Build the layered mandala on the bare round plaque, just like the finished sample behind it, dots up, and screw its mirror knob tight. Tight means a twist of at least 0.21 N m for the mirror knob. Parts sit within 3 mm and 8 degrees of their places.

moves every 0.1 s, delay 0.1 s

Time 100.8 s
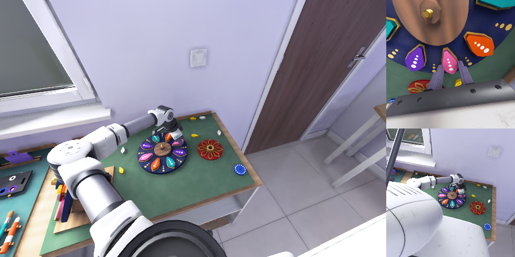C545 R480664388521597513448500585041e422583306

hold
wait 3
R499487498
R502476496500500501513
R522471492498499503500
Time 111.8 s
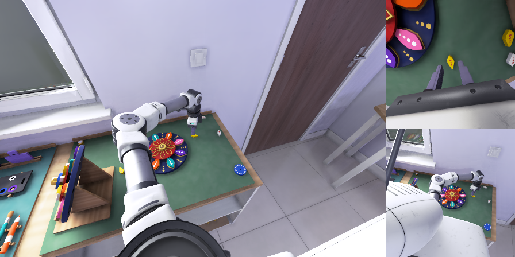C545 R499659403500600500515500599036e452579329

R500523500
R500518500500500500504
R500511500
R500507500
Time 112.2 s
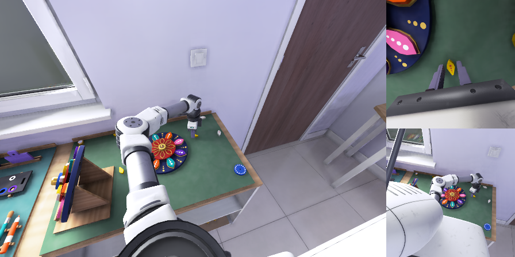C545 R499667403500600500515500599030e453583330

hold
R500501500
hold
R500500500500500500480
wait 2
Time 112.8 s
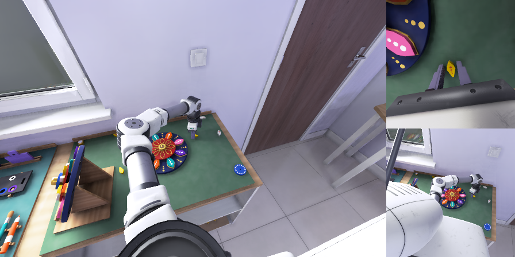C545 R499669403500600500515500599030e453584330

hold
hold
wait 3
R500487500
R497473498500502500500
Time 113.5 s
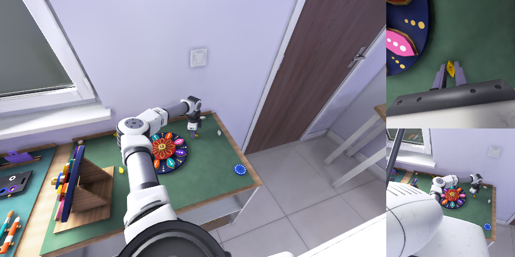C545 R499669403500600500515500599019e453584330

R484459493500506500500
R468457487500511500500
R450469480500515500500
R439486475499518500500
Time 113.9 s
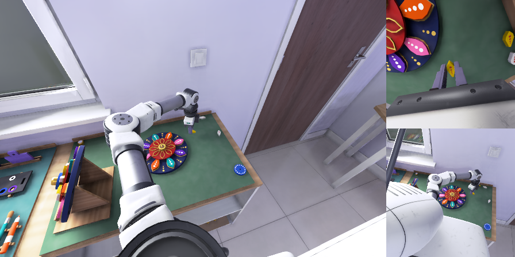C545 R493655401500600501523499597019e446576326

R432498471499519501500
R431500471499519501500
R432501472500517500500
R437502475499514500500
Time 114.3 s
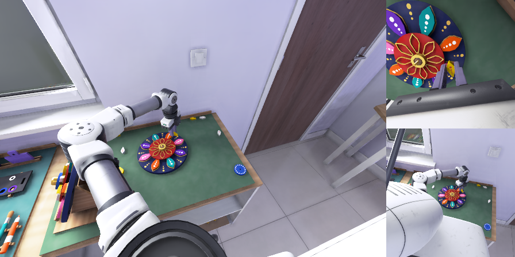C545 R468651390500600500547500588019e428573312

R453507481499509500500
R472511488500505501500
R488511494
R496507498
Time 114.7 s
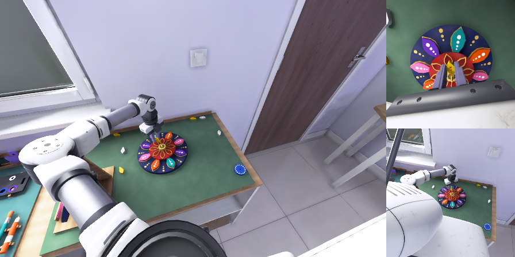C545 R449654383500600500559500581019e418573300

R499503500
hold
hold
hold
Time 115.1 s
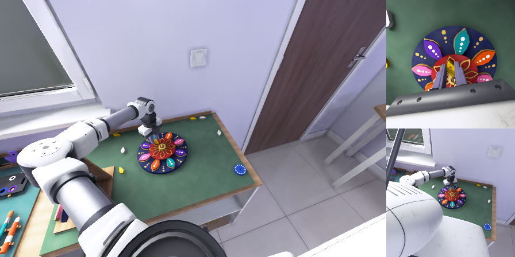C545 R448656382500600500559500581019e418574300

hold
R500503501499500499500
R500505502
R501507501
R500507501500501500500
R500506500
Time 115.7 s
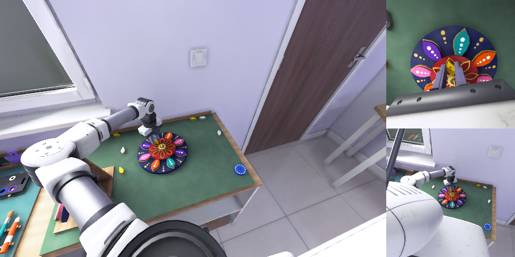C545 R448657383501600499559500581019e418575301

R500504500
R500503500
R500503500
hold
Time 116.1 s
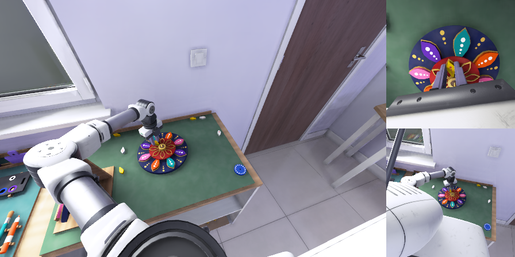C545 R448659383501600499560500580019e418576301

hold
hold
R500500500500500500515
R500500500500500500505
hold
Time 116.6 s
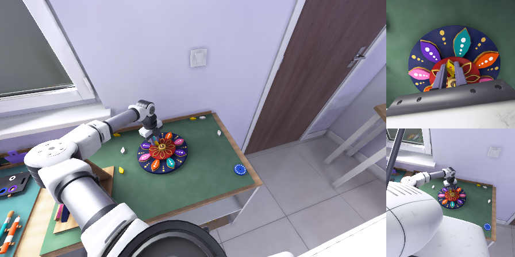C545 R448660383501600499560500580019e418577301

hold
hold
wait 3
R501488501500499500500
R506476502500496500512
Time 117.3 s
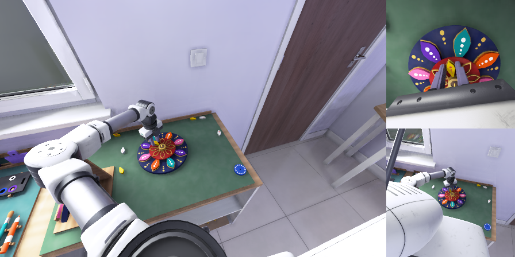C545 R448660383501600499560500580024e418577301

R524469508500486500500
R544474513500475500500
R561483519500464500500
R566494520499457500500
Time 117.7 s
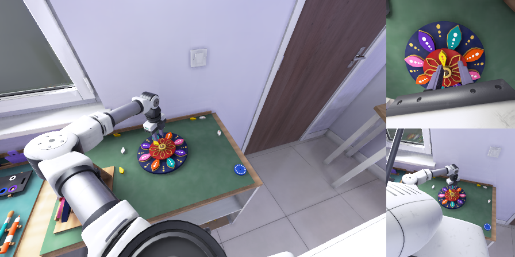C545 R456650386501600500545500589036e421571305

R568499521499451500500
R567500520500448499500
R566500520500447499500
R564500520500446500500
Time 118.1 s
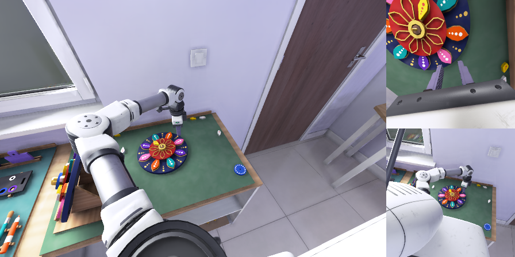C545 R483648393500600499482501598036e436570319

R565500520500446500500
R566499520500447500500
R568499520500449500500
R568501520500452500500
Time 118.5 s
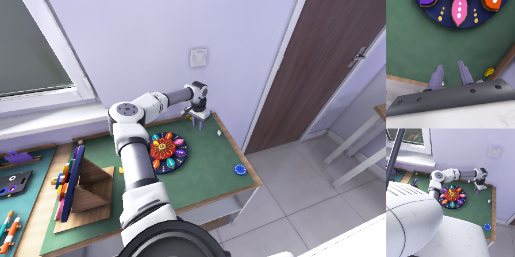C545 R508648401500600499421501561036e455570331

R565510519500458500500
R556519517500465500500
R536527511501478500500
R516528506501489500500
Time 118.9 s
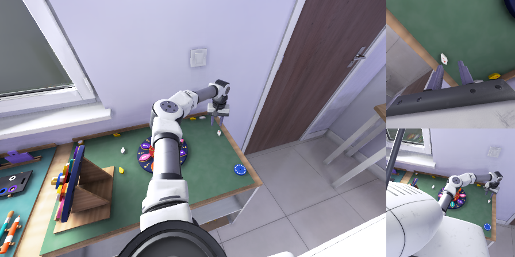C545 R534651408500600499400500507036e481575338

R502520502501496500500
R499511501
hold
hold
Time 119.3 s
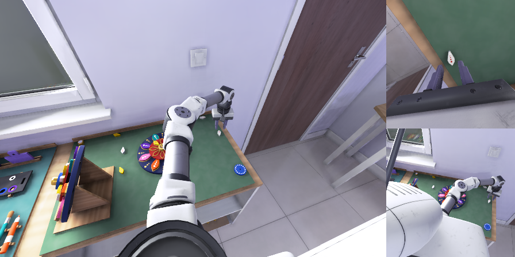C545 R538659410500600499400500496036e487580338

R500500500
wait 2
R499509499500501500494
R499518499
R499522499
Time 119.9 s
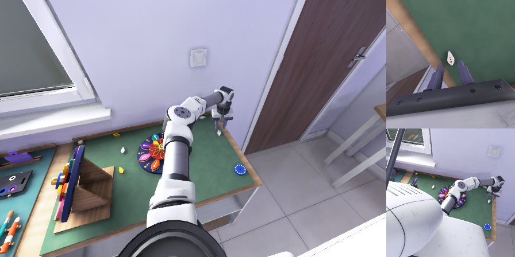C545 R538661410500600500400500497036e487581338

R500517500500500500504
R500511500
R500507500
hold
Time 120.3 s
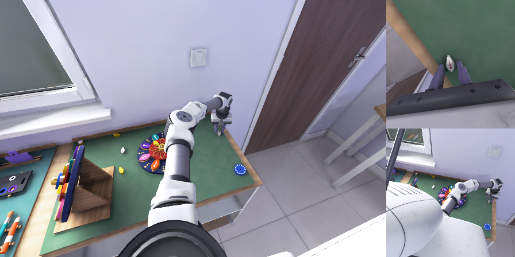C545 R538668409500600499400500497030e488585338

hold
hold
R500500500500500500480
hold
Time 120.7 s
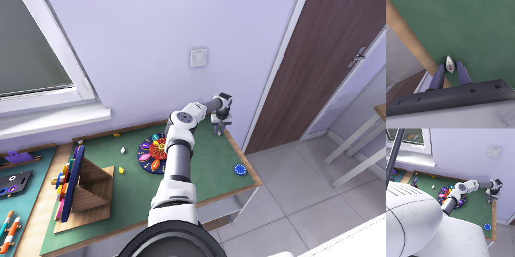C545 R538669409500600500400500497030e488585338

hold
hold
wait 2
R500487500
R497473499
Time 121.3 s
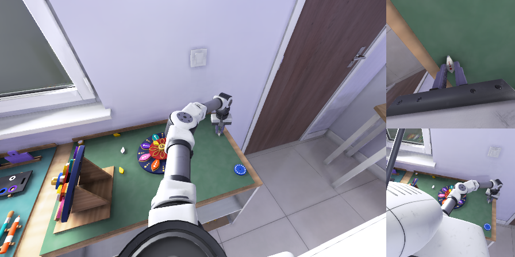C545 R538668409500600500400500497019e488585338

R483459496
R466458491500498499500
R448470486
R436486482499497500500
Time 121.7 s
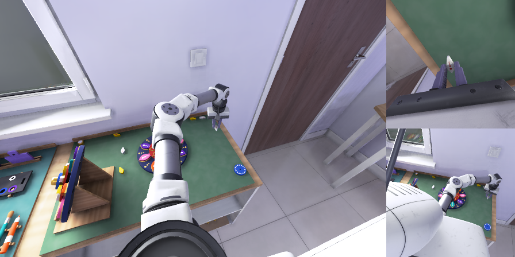C545 R529653407501600501400501496019e478576338

R429498480499497501500
R428500480499497500500
R428501480500497500500
R428500480500496500500
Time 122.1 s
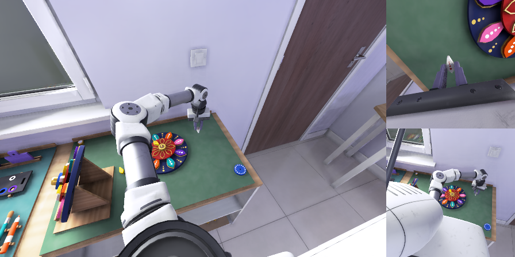C545 R502652400501600500400501492019e454570330

R428501480
R428501480499497500500
R431501481499497500500
R436502482
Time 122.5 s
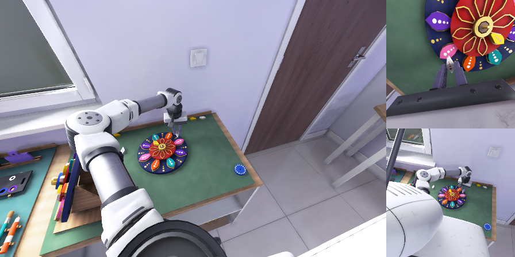C545 R473652392501600500401501488019e434568317

R453507486
R470511491
R487511496
R495507499500499501500
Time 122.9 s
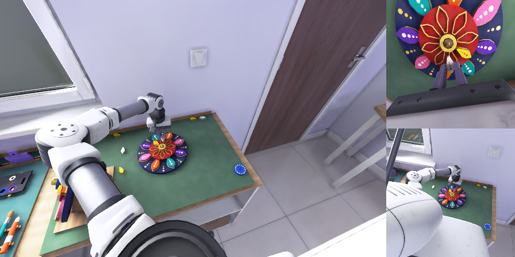C545 R457655387501600500401501487019e424568308

hold
hold
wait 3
R499502501
R499505501
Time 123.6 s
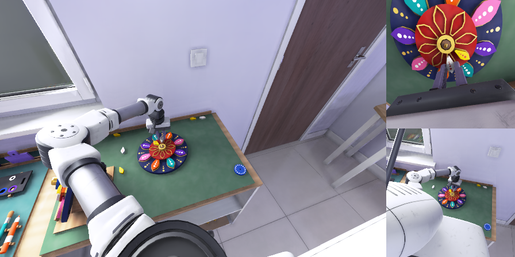C545 R456656387500600500401500486019e424569308

R499506500
R500506500
R500505500
R500505500
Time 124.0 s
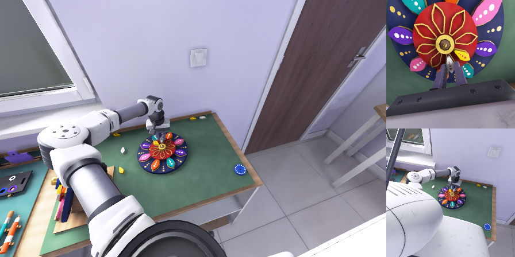C545 R456658387500600500401500486019e424570308

R500504500
R500503499
hold
R500503500
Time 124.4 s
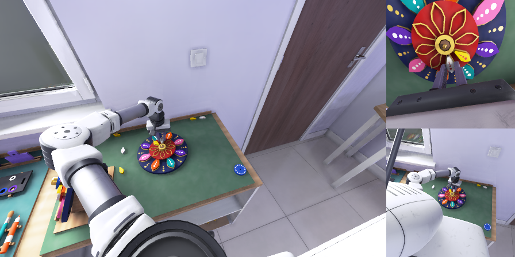C545 R456659387500600500401500486019e424571308

hold
R500500500
hold
R500500500500500500514
R500500500500500500505
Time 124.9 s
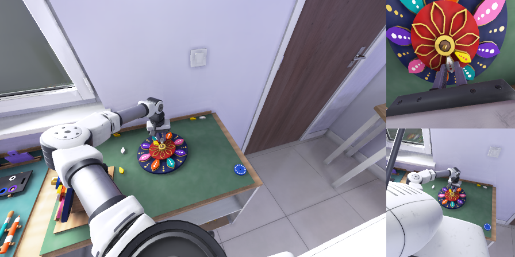C545 R456660387500600500401500486019e424571308

hold
hold
hold
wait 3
R498489500
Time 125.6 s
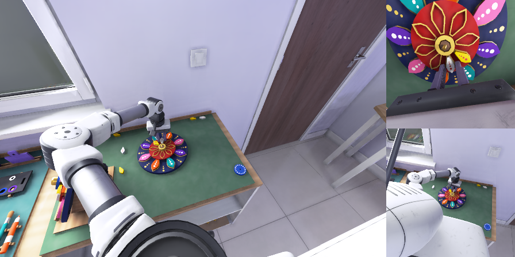C545 R456660387500600500401500486024e424571308

R492479498500500500512
R473476493500499500500
R453483488500498500500
R438491485500496500500
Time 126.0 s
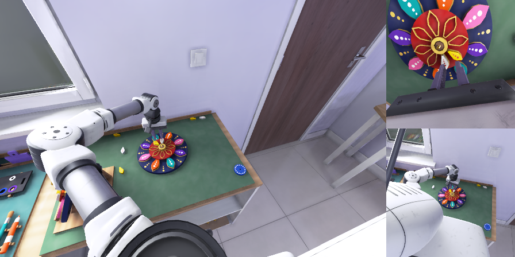C545 R449653386500600500401500485024e422567305

R434497484500495500500
R432500483500495500500
R432501483500495500500
R436506484500496500500
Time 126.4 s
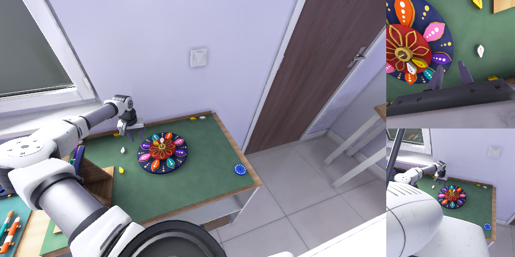C545 R423651379500600500402500479036e415567294

R443512486500497500500
R461519491
R480521495
R495517499
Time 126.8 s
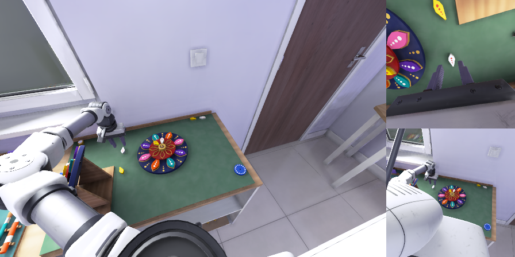C545 R403657375501600500403501475036e411571289

R499509500
R500503500
R500501500
R500500500500499500500
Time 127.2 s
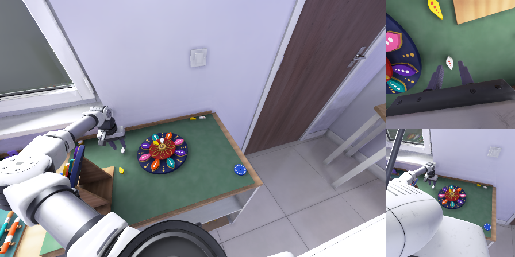C545 R403660375500600500403500476036e411574289

hold
hold
R502509501500500501494
R503517502
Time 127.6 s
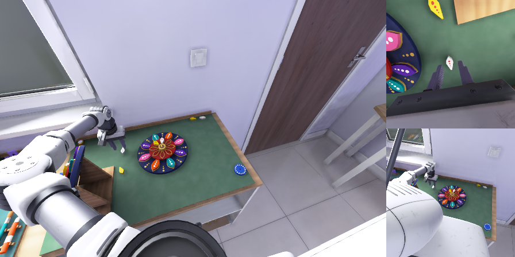C545 R403660375500600500403500475036e411574289

R503521502
R500517501
R499512500
R499507500
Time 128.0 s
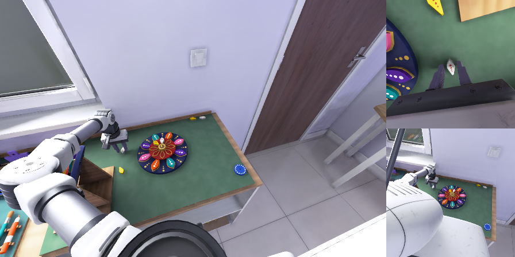C545 R403667375500600500403500475030e412577291

hold
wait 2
R500500500500500500480
hold
hold
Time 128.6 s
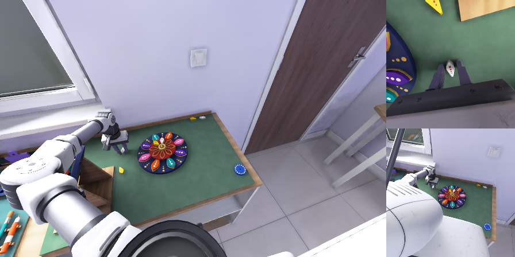C545 R403669375500600500403500475030e412579291

hold
hold
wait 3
R501489500
R503478500
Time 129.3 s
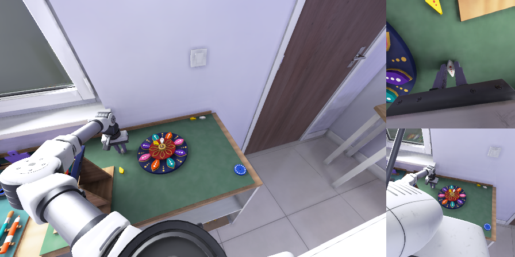C545 R403669375500600500403500475019e412579291

R510464498501501500500
R521459495500502500500
R538467491500503500500
R553481489499504500500
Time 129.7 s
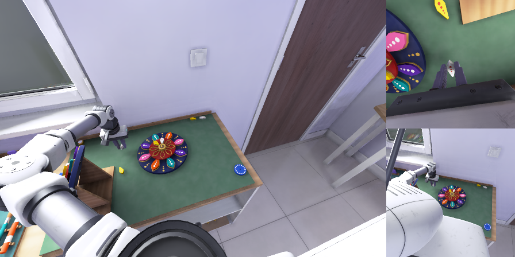C545 R407657374499600501403500476019e411571288

R561494487499504499500
R563498487499504499500
R564501486500504499500
R564501487500504500500
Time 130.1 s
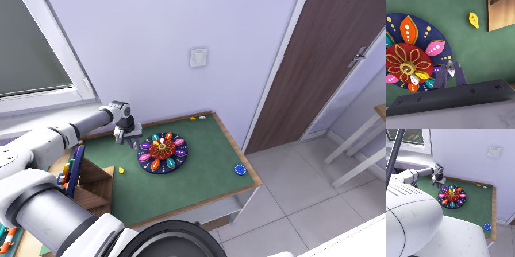C545 R429652369499600500402500481019e411563286

R560502487500503500500
R554503489500503500500
R539507491
R523511495
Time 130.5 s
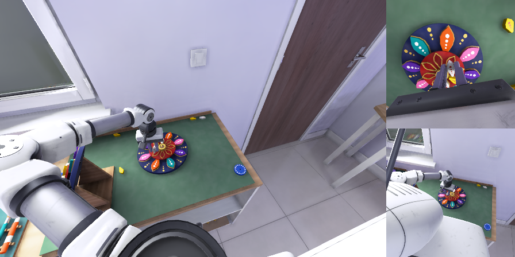C545 R453652364499600501401499486019e413560290

R509511498
R503507500
R500503500
hold
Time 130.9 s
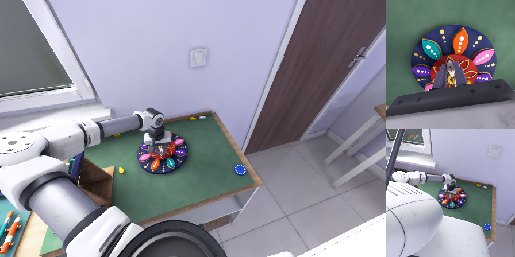C545 R459656362499600501401499486019e415561292

hold
hold
hold
R500502500499498500500
R501504500498497499500
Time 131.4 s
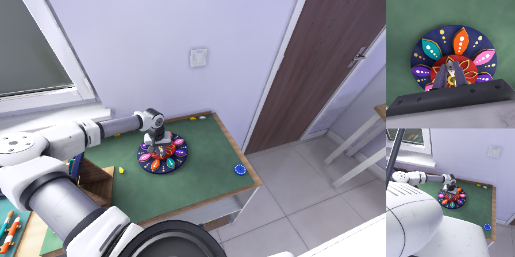C545 R459656362499600501401499486019e415561292

R501506500
R500506500
R500505500
R500504500
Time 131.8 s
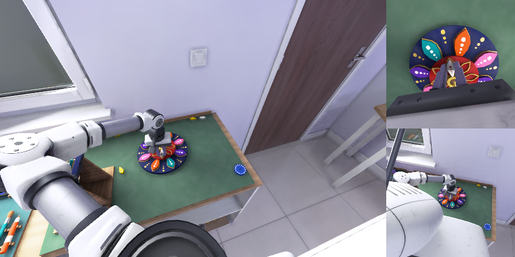C545 R459658362500600499401500484019e415563293

R500504500
R500504500
hold
hold
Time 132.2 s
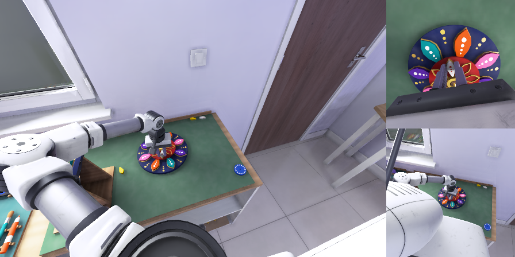C545 R459660363500600499401500484019e415564294

R500501500500500500514
R500501500500500500505
hold
hold
hold
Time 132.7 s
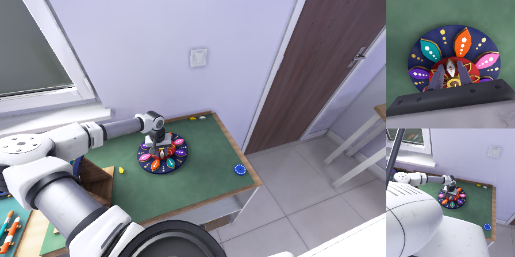C545 R459660362500600499401500484033e415564294

hold
hold
hold
R499489499500501501500
R497477497501504501510
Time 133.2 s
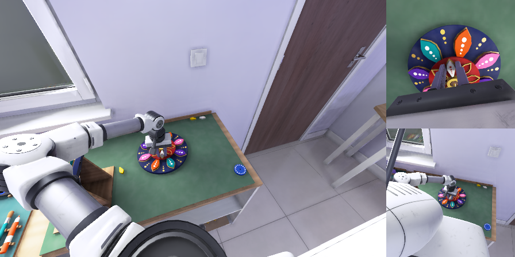C545 R459660363500600499401500484024e415564294

R491468493503515504500
R486467488504527507500
R481470484505535510500
R479476482504538511500e491480467
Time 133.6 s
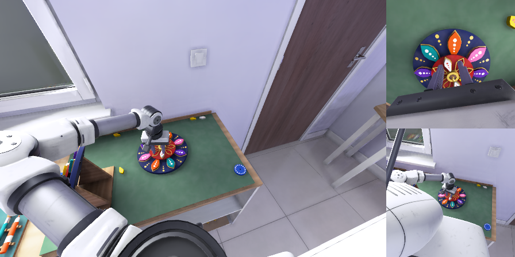C545 R456649360495600503400495503034e414556288

R477484480503538513500e487496465
R476489480502538514500e488499466
R475494480500538515500e488505467
R475498482499538515500e491502469
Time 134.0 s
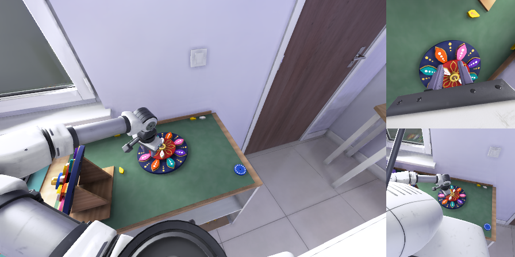C545 R448642352483598514417478551034e410552275

R476502484498537516500e494499473
R475505485497537517500e495502474
R476507486496536518500e496503477
R476510487494536519500e498498481
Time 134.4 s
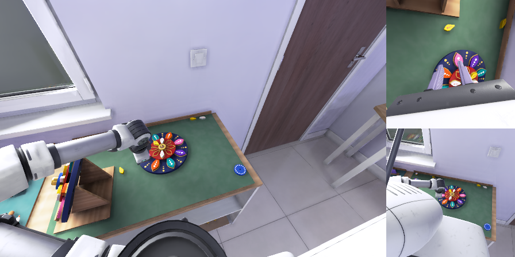C545 R438642346472593525460466585034e406552263

R476511489493536520500e498502484
R476514490492535521500e497504485
R475517492491534521500e499502492
R475520495490533522500e497508493
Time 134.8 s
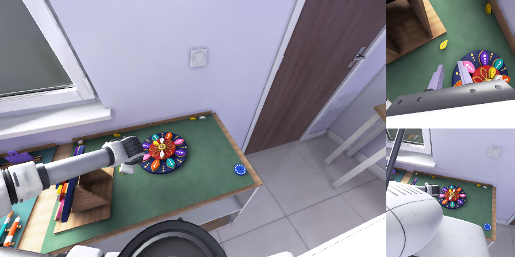C545 R428646341462586533515470594034e405553256

R476523499490531522500e496512498
R477526501491528521500
R480524505493519515500
R485520507496510508500
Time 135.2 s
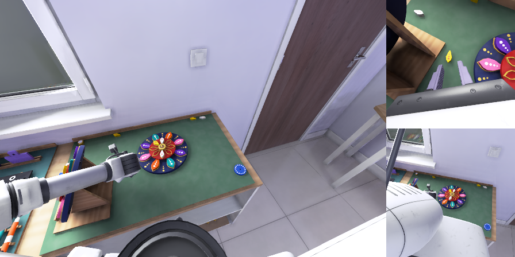C545 R419655341454579541560493580034e404556255

R491513506
R496507503
R499502502500500500500
hold
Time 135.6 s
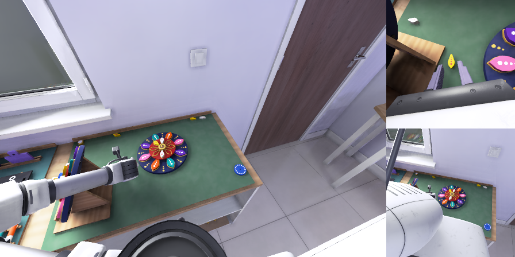C545 R415661343452577543567500574034e404559258

R500500500
hold
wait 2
R505492495
R510485491498500498500e500493487
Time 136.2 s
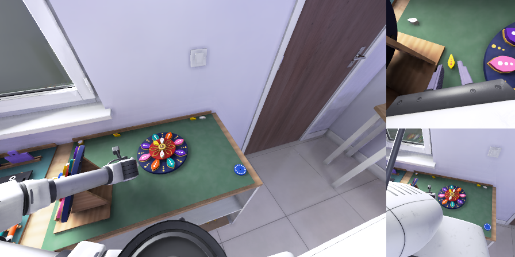C545 R414661343452577543567500574034e404559259

R514482486490500489500e500493477
R517484484481499479500e498500472
R518485483476499472500e498508477
R520486482474500469500e498509488
